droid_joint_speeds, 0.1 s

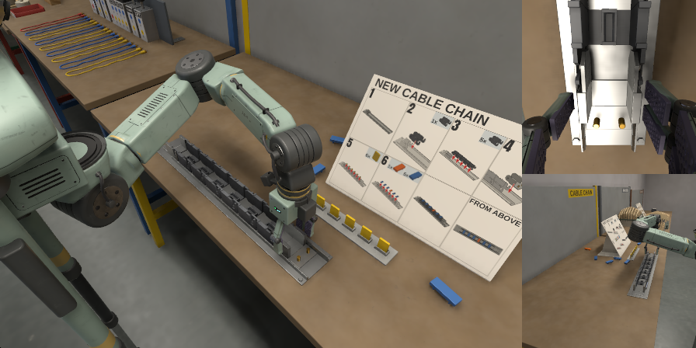R joints -19 105 81 121 -108 -90 -13, 516 -280 45, 0 0 -100, 100 -1 0, 70. Torso joints 611. Base. Camera 182 -585 643, 47 57 -67, 75 -67 -4

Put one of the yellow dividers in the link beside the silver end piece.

[0.09, 0.08, -0.14, -0.24, -0.14, -0.16, 0.09, 0.42, 0.000, 0.000, 0.000, 0.00]
